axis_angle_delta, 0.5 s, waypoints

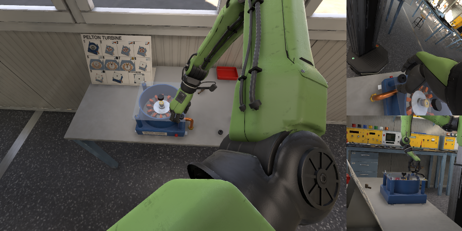R 373 -292 177, 5 -10 -99, -17 98 -10, 40, tips 15 19 125, 24 74 125, 7 74 125, -10 40 66. Base. Head -37 57. Camera 106 -42 746, 43 -33 -84, -61 -80 0

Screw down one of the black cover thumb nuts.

position: 0.0 0.0 0.0; rotation: 0.31 -0.94 0.15 0.1; gripper: 2.5; thumb: 0.0 0.9 0.0; index: 0.0 -0.9 0.0; middle: 0.0 -0.7 0.0; ring: 0.0 0.0 0.0
base: 0.0 0.0 0.0
